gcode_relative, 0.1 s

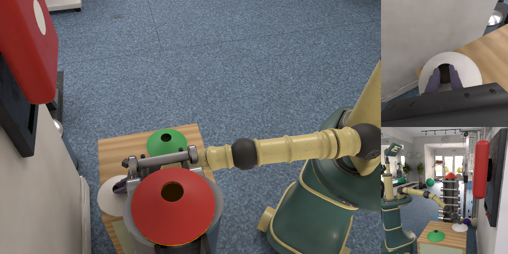R 513 -710 695, 37 -67 -65, -88 -48 0, 23. Camera 921 -114 1840, -55 -35 -76, -54 84 0

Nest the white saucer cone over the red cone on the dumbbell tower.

G91 G1 X-0.6 Y-0.2 Z1.2 A0.0 B0.0 C0.0 S30.3
